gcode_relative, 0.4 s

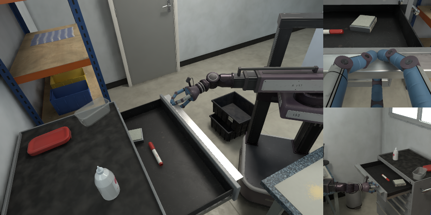R 319 -671 79, 68 -69 -24, -70 -52 -49, 11, tips 0 -8 147, 9 4 147, -20 12 145. Camera 1066 -395 695, -71 -33 -62, -35 93 -10

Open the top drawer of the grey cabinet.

G91 G1 X-7.0 Y6.8 Z0.3 A0.0 B0.0 C0.0 S0.0
